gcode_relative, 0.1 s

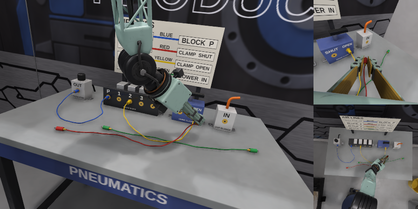R 896 -414 955, 57 -57 -60, -70 -72 2, 13. Camera 270 -383 1241, 90 20 -38, 26 -96 11

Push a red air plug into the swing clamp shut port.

G91 G1 X5.8 Y7.7 Z-0.6 A0.1 B0.0 C4.1 S0.0
